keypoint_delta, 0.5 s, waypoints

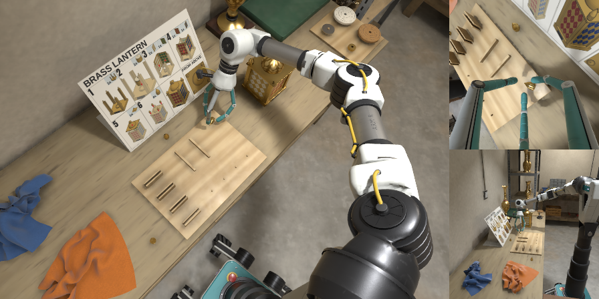R 38 974 509, -20 90 -38, 41 43 80, 36, tips 0 -24 199, 22 12 199, -22 13 199. Base. Camera 1808, 8 93 37, 100 -9 0

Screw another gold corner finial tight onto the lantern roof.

R509497499480498509487497493t500500500i500500500m500500500 B500501500
